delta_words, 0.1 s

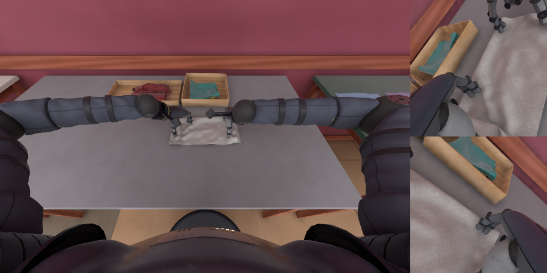R 102 482 403, 0 100 1, -1 -1 100, 79, tips 15 0 125, 24 94 125, 6 94 125, -10 40 66, -21 39 59. L -104 482 398, 0 100 0, -60 0 -80, 79, tips 15 0 124, 24 -94 125, 7 -94 125, -10 -41 66, -21 -39 60. Base. Head 0 54. Camera 507, 0 81 58, 100 0 0

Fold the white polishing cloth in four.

R down 8 tipaway 0 close 1t500500500i500500500m500500500r500500500l500500499 L down 8 tipaway 0 close 1t500500500i500500500m500500500r500500500l500500500
